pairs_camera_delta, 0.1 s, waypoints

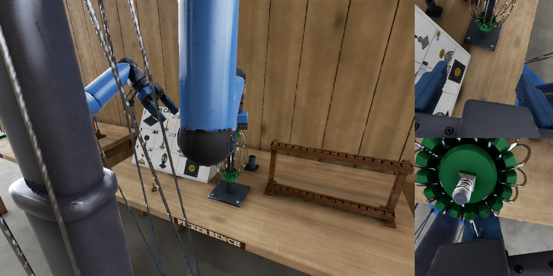R 78 33 746, 3 92 40, 100 0 -8, 5. L -144 -87 848, 66 75 9, -32 38 -87, 94. Base. Camera 1309, -3 -92 -40

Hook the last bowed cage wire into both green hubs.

R: position x=+1 y=+8 z=+5 grip=-5 | L: position x=+1 y=+0 z=+0 rotation rx=+0.0 ry=-0.3 rz=-0.1 | base forward=+0 left=+0 turn_left=+0.0
